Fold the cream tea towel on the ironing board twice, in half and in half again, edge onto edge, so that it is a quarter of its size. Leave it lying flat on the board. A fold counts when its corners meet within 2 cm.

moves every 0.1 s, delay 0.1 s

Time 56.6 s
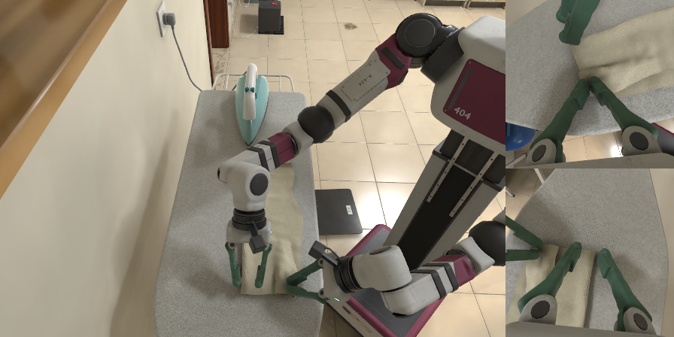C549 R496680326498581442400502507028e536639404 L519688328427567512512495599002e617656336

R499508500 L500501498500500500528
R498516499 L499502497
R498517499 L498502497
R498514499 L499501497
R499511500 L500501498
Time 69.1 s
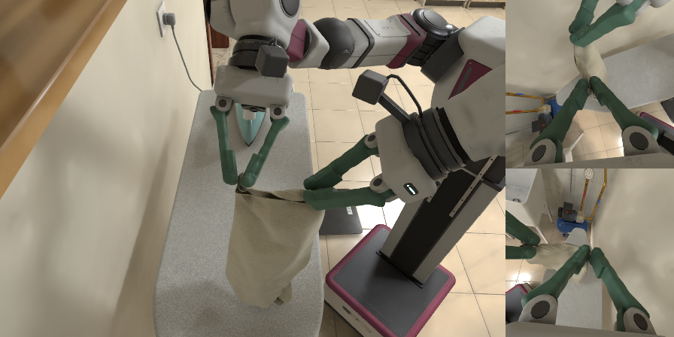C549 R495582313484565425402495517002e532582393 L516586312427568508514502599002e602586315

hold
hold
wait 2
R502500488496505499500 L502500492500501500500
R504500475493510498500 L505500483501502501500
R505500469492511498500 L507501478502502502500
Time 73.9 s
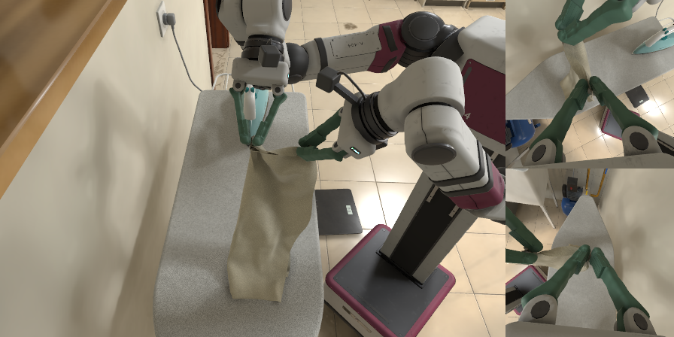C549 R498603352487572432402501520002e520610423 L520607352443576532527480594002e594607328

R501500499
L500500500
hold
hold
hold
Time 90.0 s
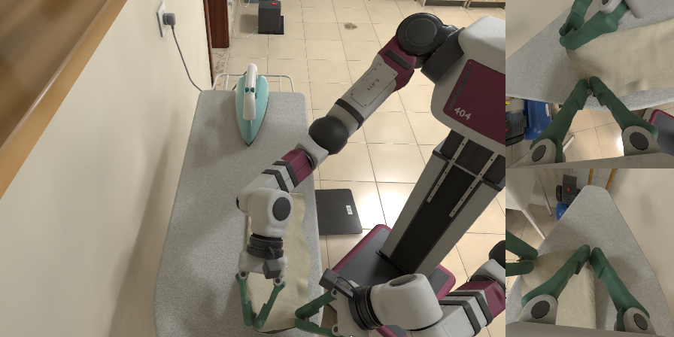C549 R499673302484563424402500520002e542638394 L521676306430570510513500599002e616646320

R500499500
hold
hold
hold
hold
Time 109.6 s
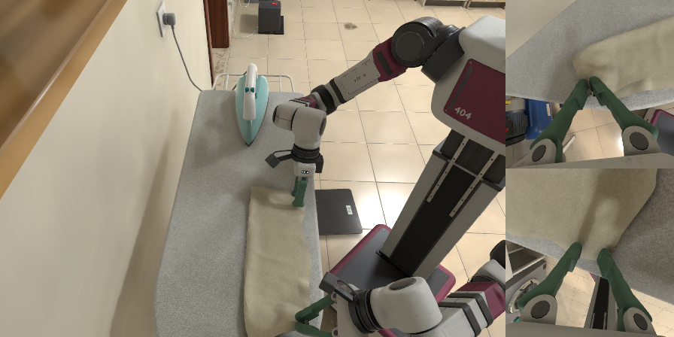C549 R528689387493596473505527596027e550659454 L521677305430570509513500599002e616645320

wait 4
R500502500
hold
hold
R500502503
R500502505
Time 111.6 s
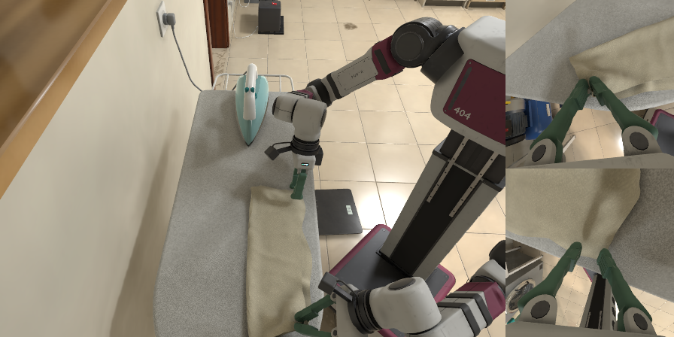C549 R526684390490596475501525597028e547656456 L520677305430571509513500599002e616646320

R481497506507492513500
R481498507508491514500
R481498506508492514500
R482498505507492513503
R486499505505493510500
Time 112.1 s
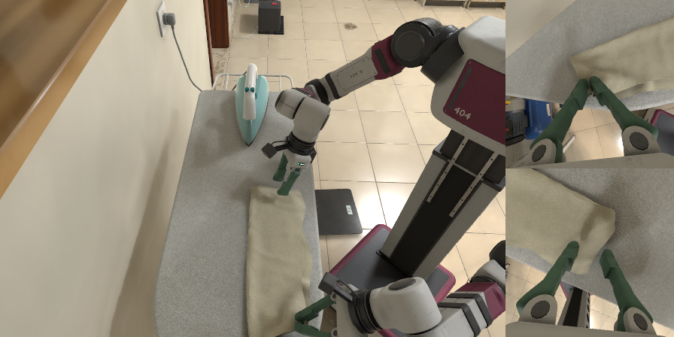C549 R516682394469594486481508598038e545655454 L521677305430571509513500599002e616646320

R490499504504496507500
R495499502502498504500
hold
hold
R500503500500503499500
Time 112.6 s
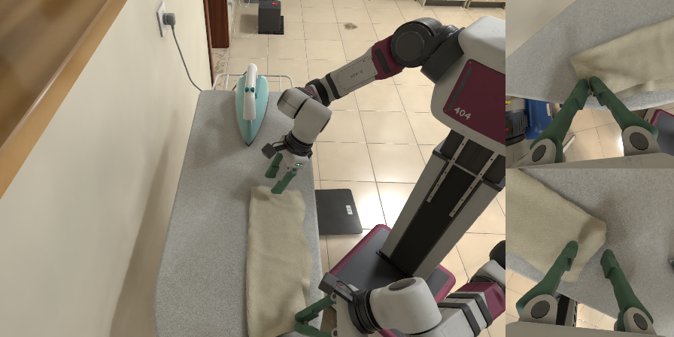C549 R512682395462592489475502597040e546655455 L521677305430571509513500599002e616646320

R500507500501505497500
R500508499501506496500
R500507499500506496500
R500507500500506497500
R500507500501506497500
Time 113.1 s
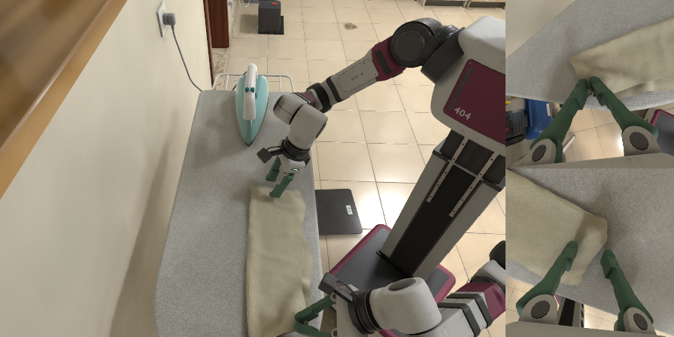C549 R512685395466594493484502599040e546657452 L521677305430571509513500599002e616646320

R500507500501506496500
R500507500500506496500
R500507500501506497500
R500506500501505497500
R500504500500503498500
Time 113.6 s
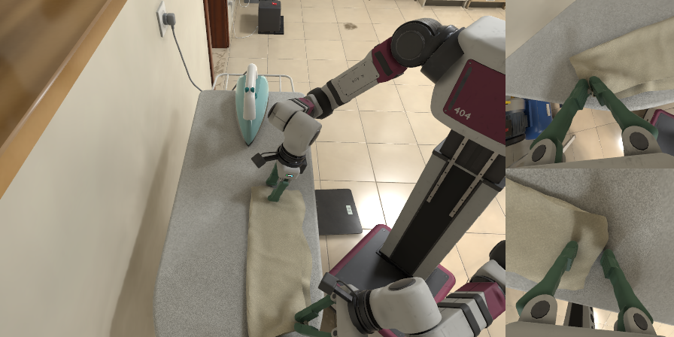C549 R512689395472596498496501600040e547658449 L521677305430571509513500599002e616646320

R500502500
hold
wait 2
R500503500
hold
hold
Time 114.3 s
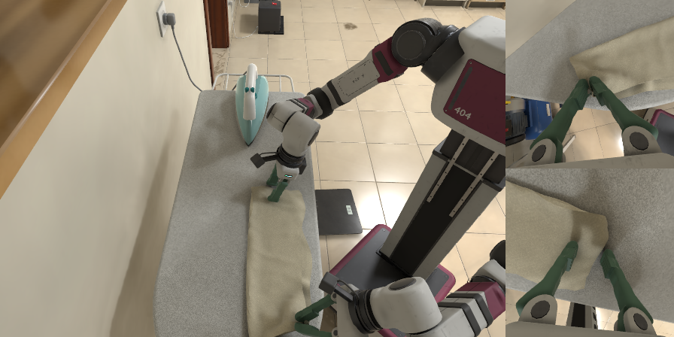C549 R512690395473596498498502600040e547658448 L521677305430570509513500599002e616646320

R500503498501500500460
R500503495
R500503492
R500502492
R500502492
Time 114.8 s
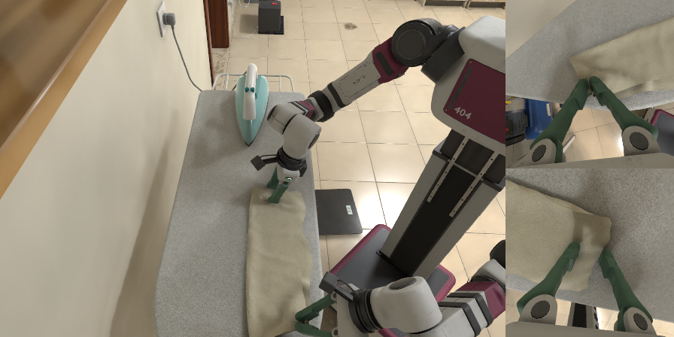C549 R512690393473596498498501600030e547659446 L521677305430570509513500599002e616646320

R500502492
R500501495
R500501498
hold
R500501500
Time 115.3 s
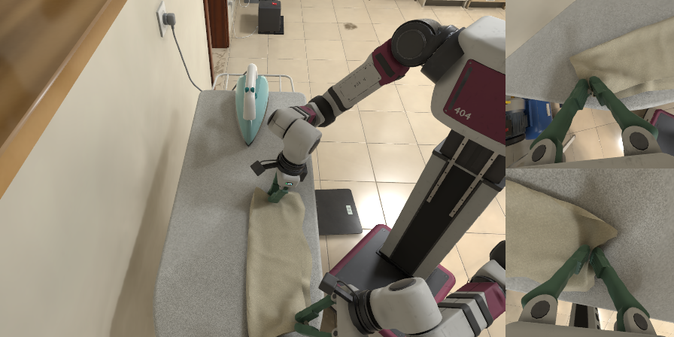C549 R512690390473596499498501600002e547660442 L521677305430571509513500599002e616646320

hold
hold
R499488504494500500500 L499507502
R498474508490500499500 L499513506
R498470516490500498500 L499514515500500499500
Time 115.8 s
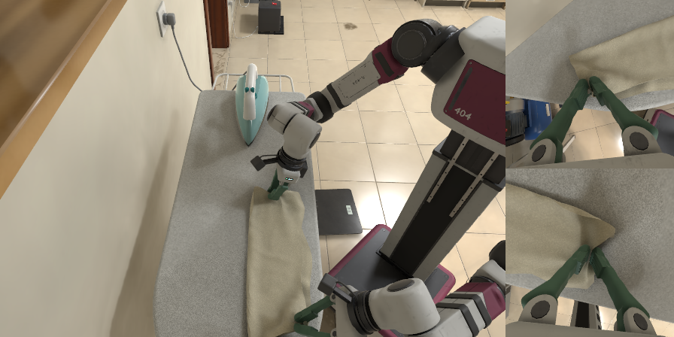C549 R512686391473596493498507600002e546659445 L520679306430571509513500599002e616646320

R498470522492501497500 L499513522
R498473526494502496500 L499511528500500498500
R498476528496502496500 L499509532501501498500
R498478530499502496500 L499508535501504498500
R498480531500502496500 L499507536502507498500
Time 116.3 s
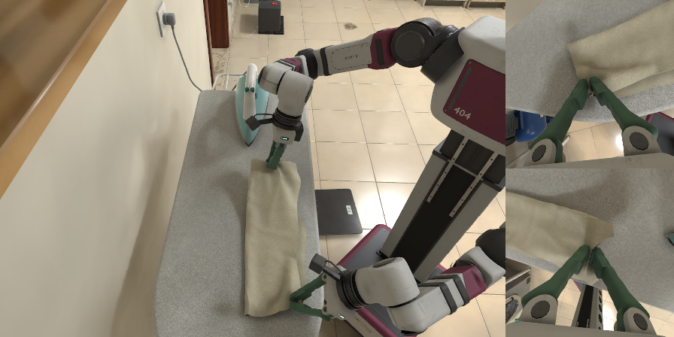C549 R511671404478596482502518598002e538639466 L520686320432572510514499599002e615651328

R498484528501502497500 L499505532502508498500
R499487522501501497500 L500505527502507498500
R499492512 L500503515
hold
R500500500 L500500500501501500500
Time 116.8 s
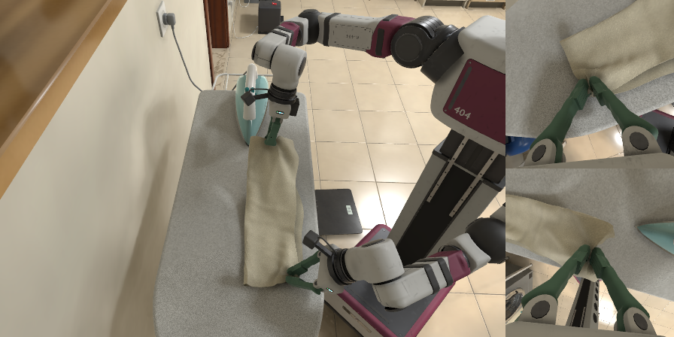C549 R510664415483597484505517598002e538618480 L520688334435574519524496597002e614653336

hold
L500499499500500500500
hold
L501500500
hold
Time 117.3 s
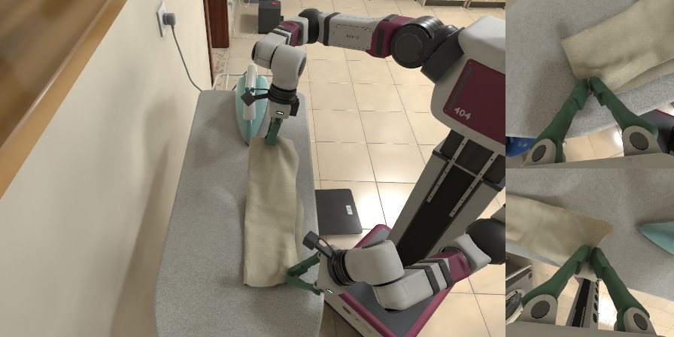C549 R510664415483597484505517598002e539618480 L520688333436574520525496597002e614653335

R500500499
hold
hold
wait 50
L500500500500500500528
hold
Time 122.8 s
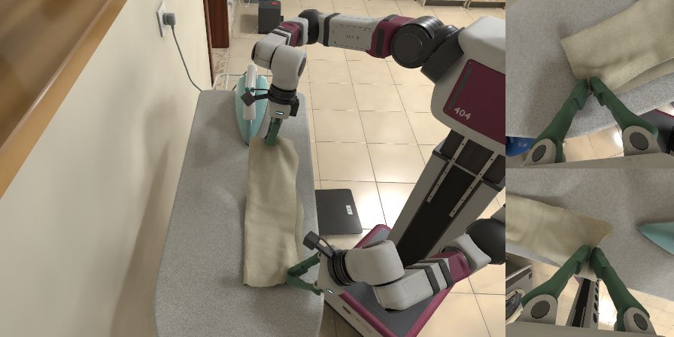C549 R510664415482597484505517598002e538618480 L520688333436574520525496597002e614653335

hold
hold
hold
hold
hold
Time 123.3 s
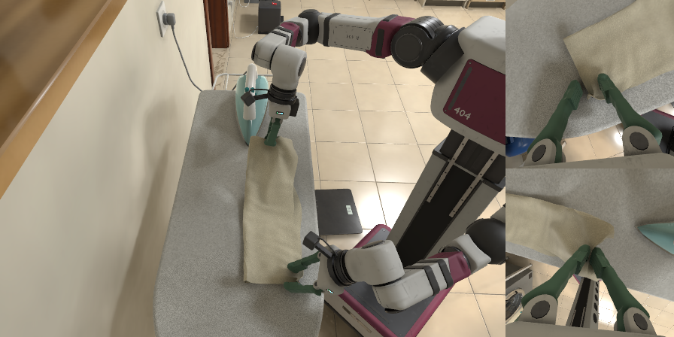C549 R510664415482597484505517598002e538618480 L520688333436574520525496597030e614653335

hold
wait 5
L500490500501499498504
L501481501502498496500
L501485501503497493500
L501494501505495489500
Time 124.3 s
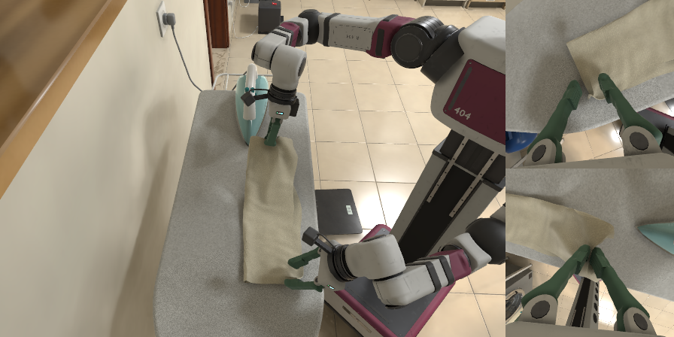C549 R510664415482597484505517598002e538618480 L520683334438576520523493597030e613651335

L501498501506495487500
L502499501506495486500
L502498501506494487500
L502497501506495488500
L502498501505496491500
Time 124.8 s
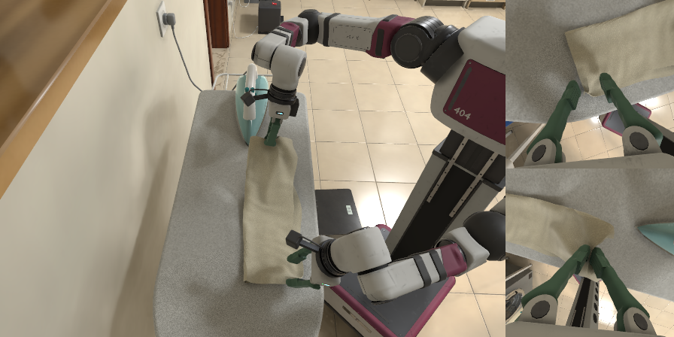C549 R510664415482597484505517598002e538618480 L521682334456587523509478597034e605640331

L501499500503497494500
L501499500501499496500
L500499500
L500500500500500500500
hold
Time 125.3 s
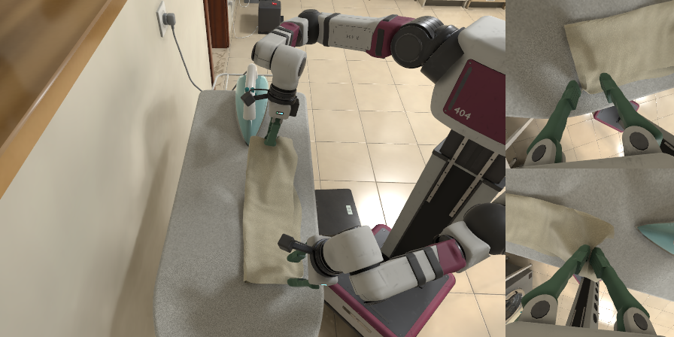C549 R510664415483597484505517598002e538618480 L521681334464590525503474597034e601631329

hold
hold
hold
hold
hold
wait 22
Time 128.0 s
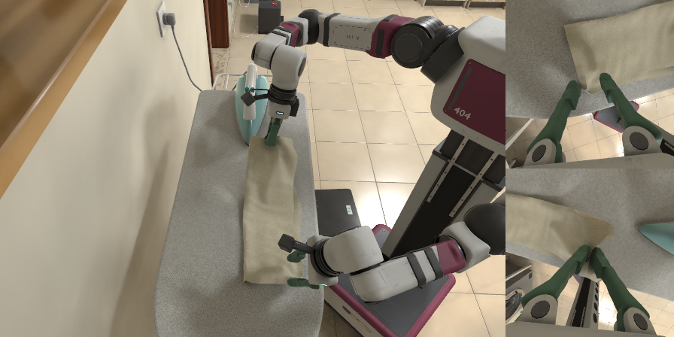C549 R510664415482597484505517598002e538618480 L521682334463589525503474596034e601632329

hold
hold
hold
hold
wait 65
L494501508
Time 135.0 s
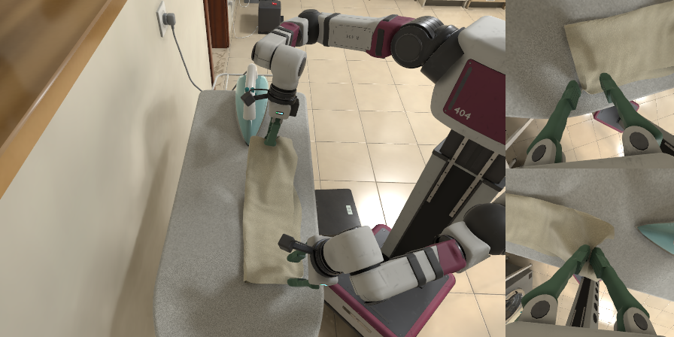C549 R510664415482597484505517598002e538618480 L521682334463589525503474596034e601632329

L490504515
R500500501 L497508511
L506512503
L510513500
L510511499
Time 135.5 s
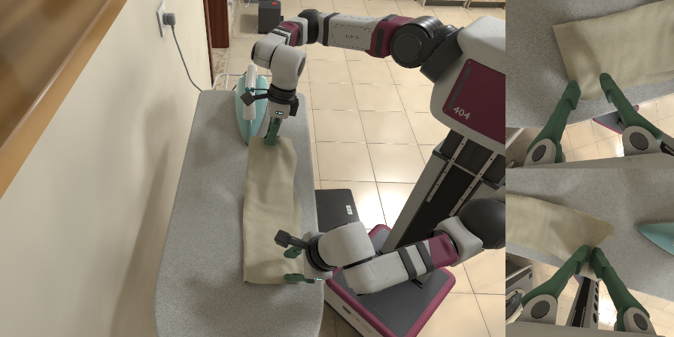C549 R510664416483597484505517598002e538618480 L520686339463590525503474597034e600632331

L506507499
hold
hold
hold
hold
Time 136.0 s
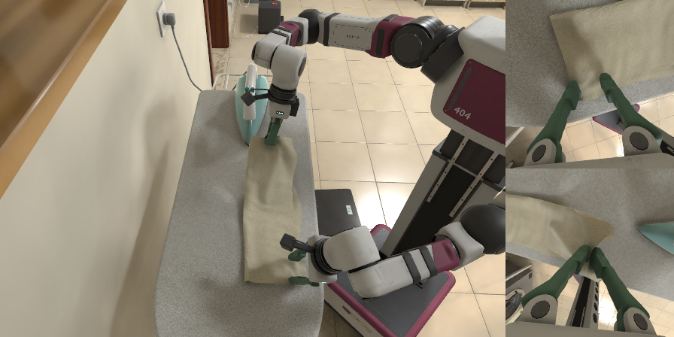C549 R510664415482597484505517598002e538618480 L522688338463590525503474597034e602637332

hold
L500502500
hold
L501502500
hold
L500503500
hold
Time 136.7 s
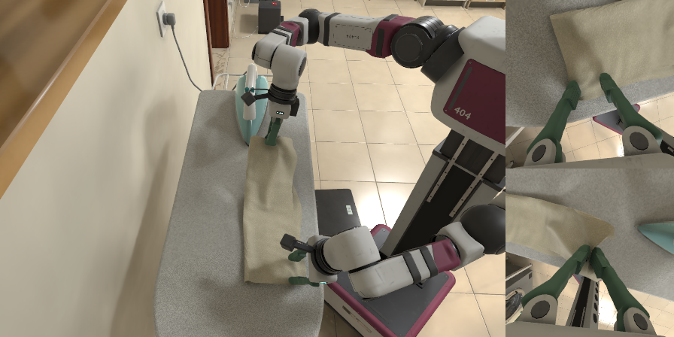C549 R511664415482597484505517598002e538618480 L522688338463589525504474597034e602637332

L501503499
L502503497
L502503496
L503503496
L502503496
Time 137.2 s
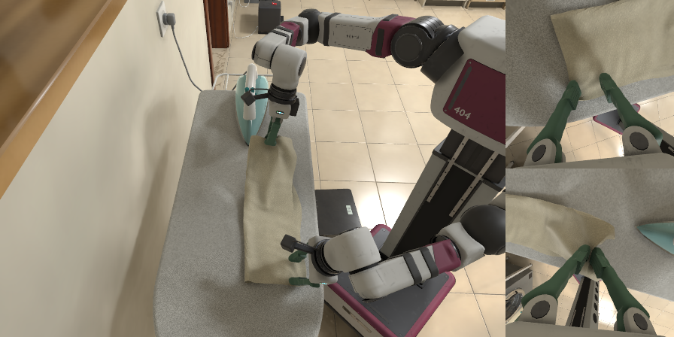C549 R511664416482597484505517598002e539618480 L522688338463589525504474597033e603637331

hold
hold
hold
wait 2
L501490497
L502476493500500500513
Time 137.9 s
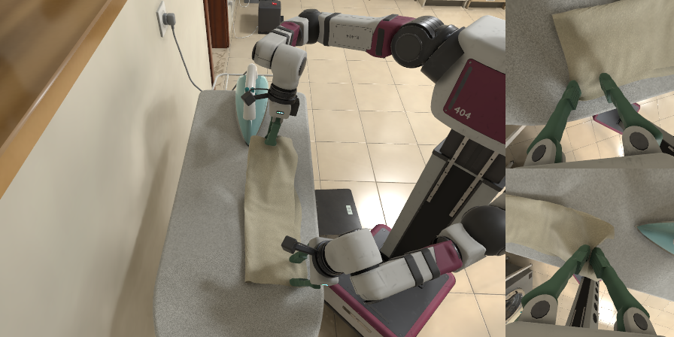C549 R511664415482597484505517598002e538618480 L523688337463590525504474597034e603637331

L504469482499500502500
L507468470497500504523
L508470464497502506500
L509472462498505507529
L509474461499507508500
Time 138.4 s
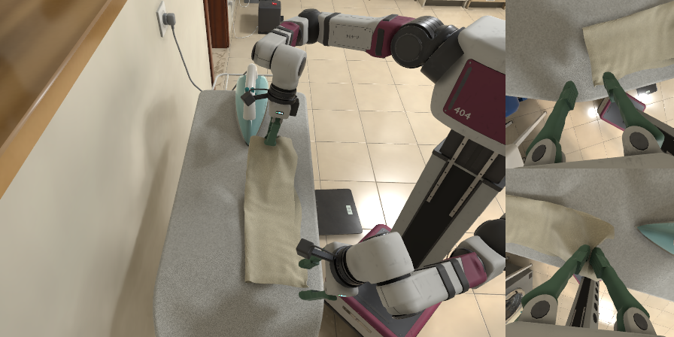C549 R510664415483597484505517598002e538618480 L526671323457587523507478597048e606637324

L509477463500507508517
L507482471500505507500
L505487480500504505500
L502493490500502503500
hold
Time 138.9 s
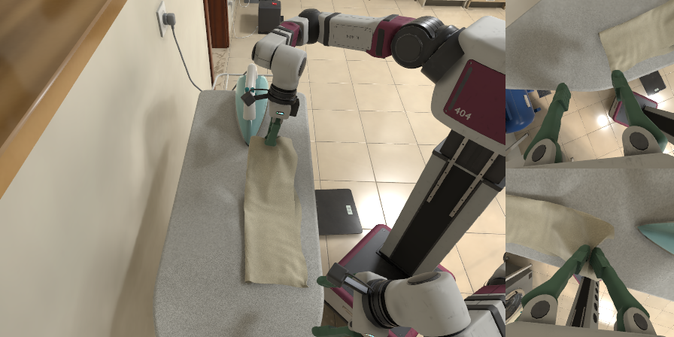C549 R511664415482597484505517598002e538618480 L529661307449582528520480596070e611632312

L500501500
hold
hold
hold
hold
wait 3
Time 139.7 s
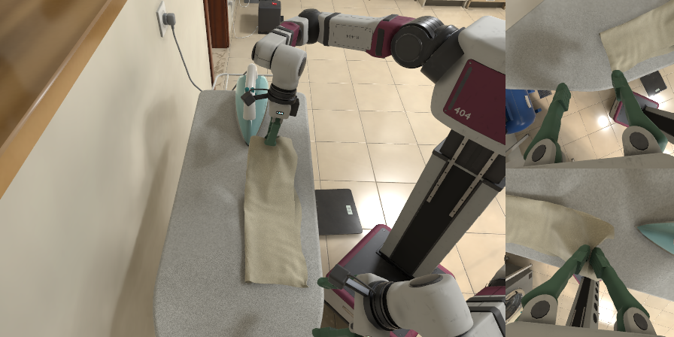C549 R510664415482597484505517598002e539618480 L529661307449581528520480596070e612632312

hold
L500499500
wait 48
L505505502499499504500
L511511505498498509500
L516515506498497512500
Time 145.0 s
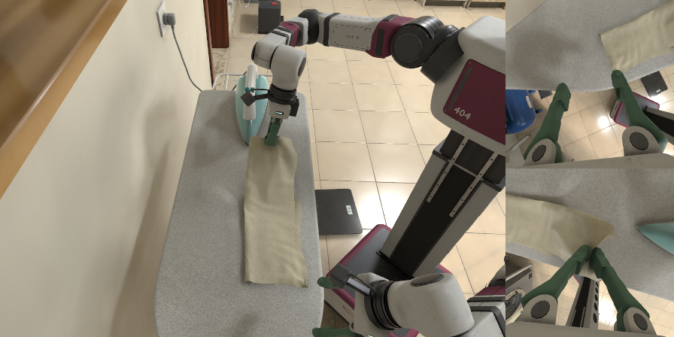C549 R510664415483597484505517598002e538618480 L530662307447580527520481596070e613635312

L518516507498496514500
L519517508498496516500
L519518509498496516500
L517521509498497515500
L514525510498497516500
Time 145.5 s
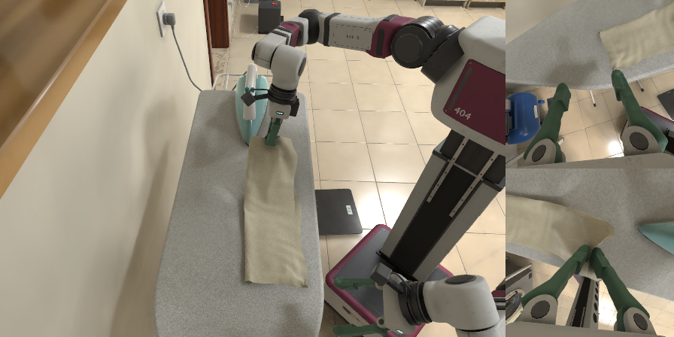C549 R511664415483597484505517598002e538618480 L540671311425564519516490598070e632659321

L511531511498498516500
L509537512499498516500
L507539513499499516500
L507538512499499515500
L506531509499498512500
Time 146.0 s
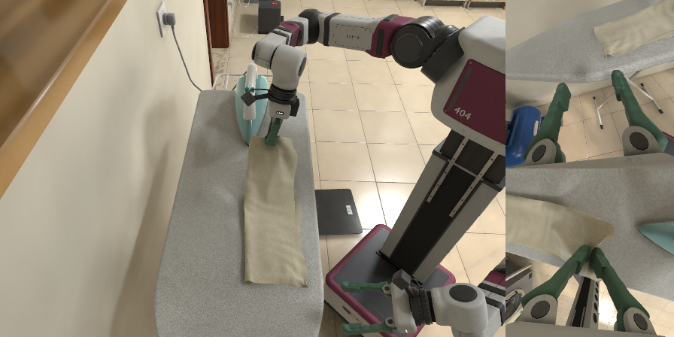C549 R511664415482597484505517598002e538618480 L546689317409539515515497599070e647673340

L504522506498498508500
L502512503499499504500
hold
hold
hold
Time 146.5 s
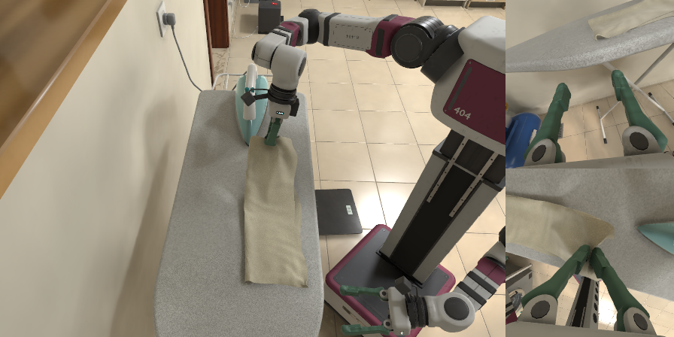C549 R510664415482597484505517598002e538618480 L548699320404526512513499599070e648674348

hold
R500491488496500502500
R501482476492500503500
R501480467492500503500 L500500500
R501482461492500502500
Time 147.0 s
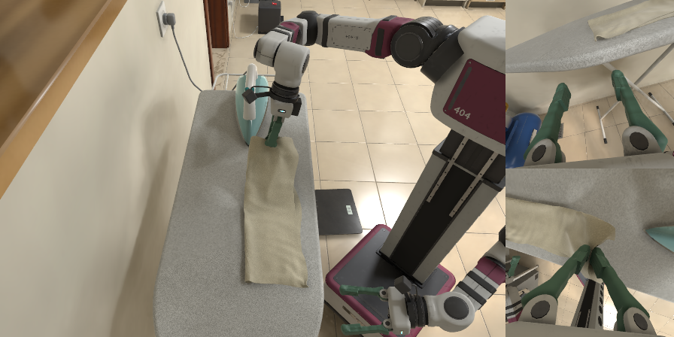C549 R511659409480595477504524597002e537618478 L548699320404526512513500599070e648674348

R501487457493500501500
R501492456494500500500
R501496456495500500500
R502500457496500500500
R502506458497500499500
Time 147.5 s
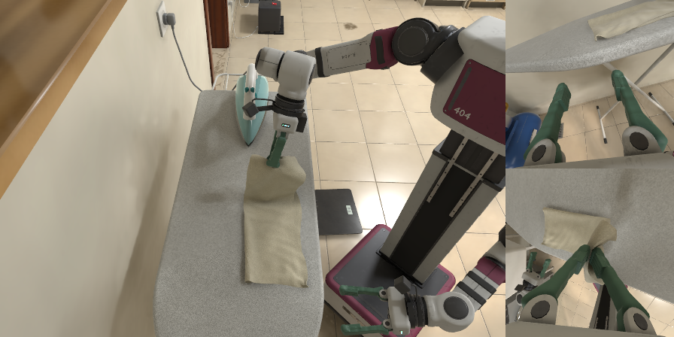C549 R511654385479592466504535594002e530634456 L548699320404526512513500599070e648674348

R501511459498499498500
R500513459498499498500
R501514460499499498500
R501517461501499498500
R501519462503498498500
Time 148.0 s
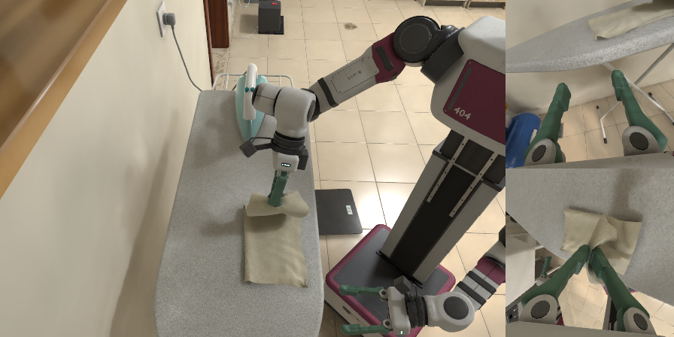C549 R511661362484592464504537593002e533645430 L548699320404526512513500599070e648674348

R502522465505498497500
R503524468507498495500
R503523473508498494500
R503521479508498494500
R502518485506499493500
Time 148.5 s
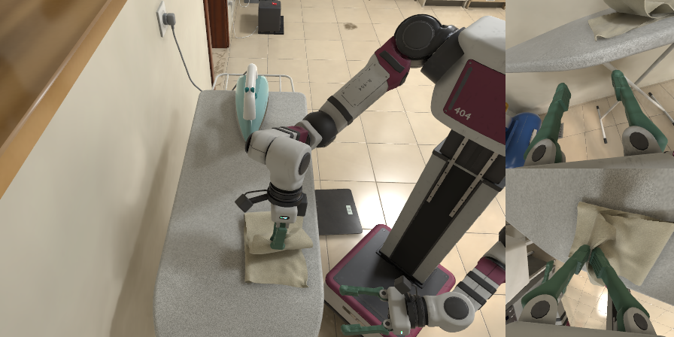C549 R512673344494597476503524597002e539646408 L548699320404526512513499599070e648674348

R502514490505499493500
R501507496
hold
R500500501
hold
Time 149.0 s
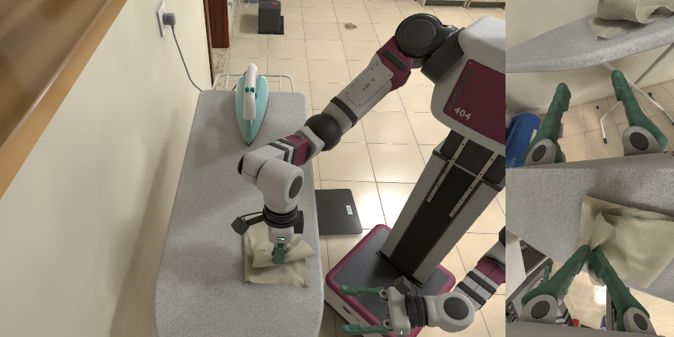C549 R513678340502598482503518598002e539642400 L548699320404526512513499599070e648674348

hold
hold
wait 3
R499498502
R498491510497502503500
R496482520493503505500
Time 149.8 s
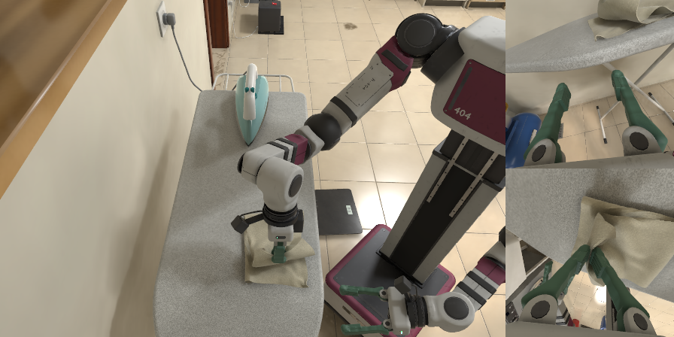C549 R513678341501598481504519598002e539642401 L548699320404526512513499599070e648674348

R495476527491503507500
R495474530491504507500
R495474530491504507500
R495475530492504507500
R496478533495504506500
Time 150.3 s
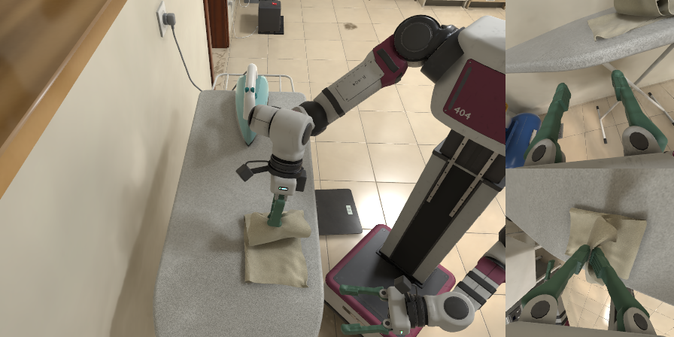C549 R510664356485593466507536593002e536647419 L548699320404526513513499599070e648674348

R497481536499503504500
R497483538501503502500
R497486538502503501500
R496494538502503501500
R496503536503504501500
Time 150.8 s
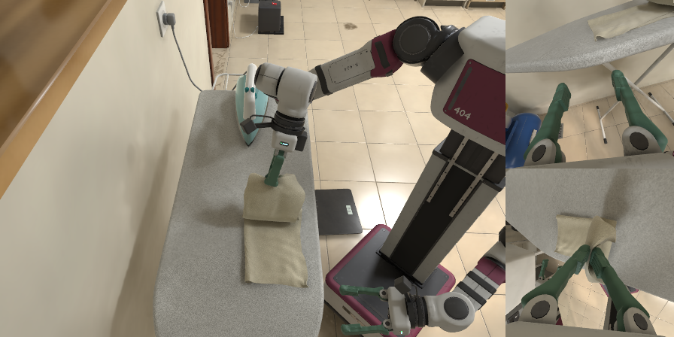C549 R509655376477591466510537592002e530641440 L548699320404526512513499599070e648674348

R496514520503505501500
R496522500502504500500
R496522481502503499500
R497519468502503499500
R499516462501503499500
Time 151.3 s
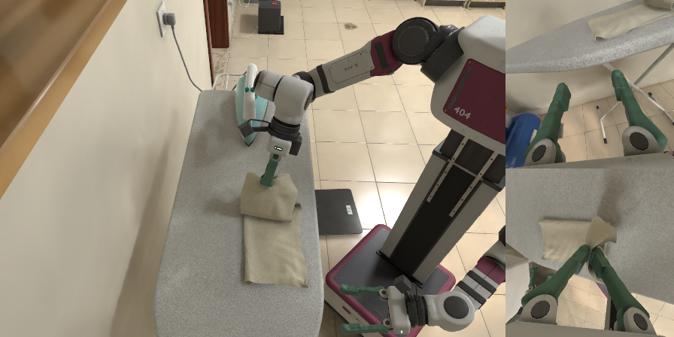C549 R507664379475593471517533593002e533644446 L548699320404526512513500599070e648674348

R500516462501502498500
R501516463501501497500
R501517464501500496500
R503518464501499494500
R505519465501498492500
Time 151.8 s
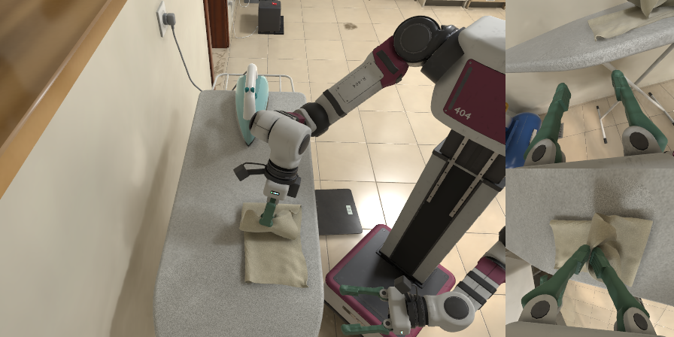C549 R507674358481595475521529593002e538650422 L548699320404526512513500599070e648674348

R506518469502497490500
R506515474503497490500
R505512481504498492500
R504509487504498493500
R502504493503499496500
